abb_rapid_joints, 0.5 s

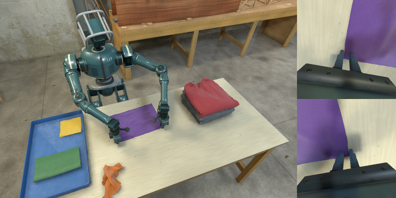R joints 74 -2 -87 38 -100 82 -52, 573 -23 813, -5 0 -100, 100 4 -5, 18. L joints 87 40 -115 63 -78 68 -67, 550 335 813, -5 0 -100, -100 -5 5, 18. Torso joints 387. Base. Camera 1320 -39 1938, -68 23 -70, 32 95 0
T_ROB_R: MoveAbsJ [74.2,-1.9,-87.5,38.0,-100.5,81.8,-51.8], vmax, fine, tool0;
T_ROB_R: g_MoveTo 18.1;
T_ROB_L: MoveAbsJ [87.2,40.3,-114.9,63.1,-77.9,67.9,-66.9], vmax, fine, tool0;
T_ROB_L: g_MoveTo 18.0;
Set_torso [387.1];
Set_base [0.0,0.0,0.0];

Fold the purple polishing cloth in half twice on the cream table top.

T_ROB_R: MoveAbsJ [73.9,-1.2,-87.7,39.6,-100.4,82.2,-50.9], vmax, fine, tool0;
T_ROB_R: g_MoveTo 7.3;
T_ROB_L: MoveAbsJ [87.1,41.0,-115.1,64.4,-78.0,68.0,-66.3], vmax, fine, tool0;
T_ROB_L: g_MoveTo 8.4;
Set_base [0.0,0.3,0.0];
